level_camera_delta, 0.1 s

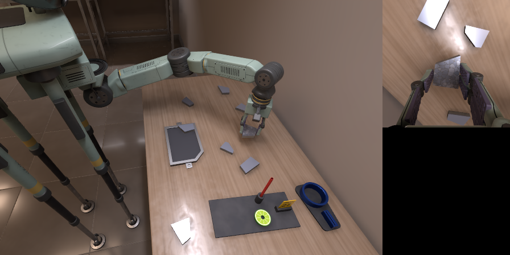R 252 574 542, 0 100 0, -94 0 33, 51. Base. Camera 650, 2 72 69, 100 -2 0

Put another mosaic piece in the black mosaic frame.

R483500502500486500497 B500499500
